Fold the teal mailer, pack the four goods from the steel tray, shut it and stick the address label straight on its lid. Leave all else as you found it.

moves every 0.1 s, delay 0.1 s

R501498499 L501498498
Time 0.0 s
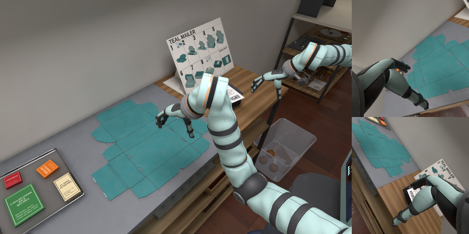C543 R585632423500600500412500548080t513490603i518589604m503589605e673604440 L500619362499600500588501453081t513510603i518411604m503411605e549636325

B503503497
B512511490
L498500498 B523520481
B533528473
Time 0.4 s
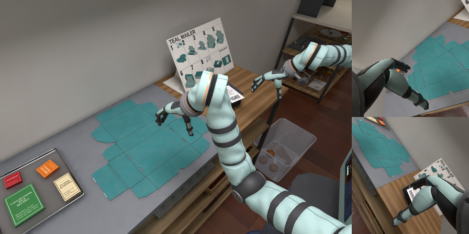C543 R584632423499600499414500550080t513490603i518589604m503589605e670604437 L497618365499600500587501450081t513510603i518411604m503411605e543636325

B540534468
B542537465
B541535466
B536531471
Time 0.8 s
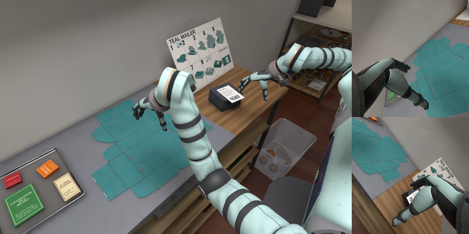C543 R570632422501600500419501559080t513490603i518589604m503589605e660604428 L477619373500600500581500442081t513510603i518411604m503411605e522636330

B527524477
B516514486
R505498498
B501501499
